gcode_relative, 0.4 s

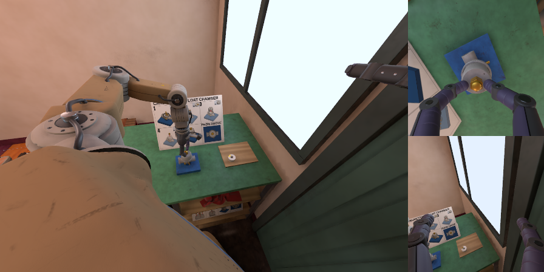R 386 11 594, 74 62 -27, 60 -79 -16, 126, tips 0 -74 146, 0 74 147. L 291 457 120, 0 0 -100, -80 -60 0, 23, tips 0 20 146, 0 -19 146. Base. Head 49 45. Camera 71 64 669, 47 53 -70, 75 -66 0

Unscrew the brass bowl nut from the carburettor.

T2 G91 G1 X0.2 Y-0.5 Z0.4 A-0.1 B0.0 C-12.0 S28.6
T2 M100 (thumb) 0.0 -0.3 0.0
T2 M100 (index) 0.0 1.0 0.9
